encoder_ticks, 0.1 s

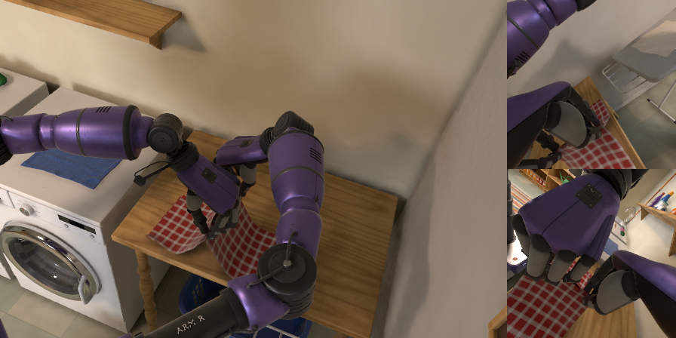R joints 105 44 -99 65 132 -79 -73, 857 -401 163, 0 -1 -100, 0 100 -1, 2, tips 26 65 218, 37 94 220, 7 93 220, -22 88 212, -49 92 191. L joints 98 -17 -84 52 102 -61 -23, 689 -400 165, 0 0 -100, 0 100 0, 2, tips 27 -61 218, 38 -89 220, 7 -89 220, -22 -88 213, -48 -91 191. Torso joints 382. Camera -43 -713 1222, 68 19 -70, 36 -93 9
3239,2548,926,2784,3547,1151,1218,2,26,65,218,37,94,220,7,93,220,-22,88,212,-49,92,191,3163,1849,1091,2644,3214,1356,1786,2,27,-61,218,38,-89,220,7,-89,220,-22,-88,213,-48,-91,191,382

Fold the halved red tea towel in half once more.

3243,2547,930,2780,3546,1144,1221,0,28,93,209,36,80,214,8,84,216,-22,88,212,-48,92,191,3166,1851,1097,2646,3216,1355,1787,0,28,-87,210,36,-74,214,7,-81,216,-22,-89,213,-48,-91,191,382
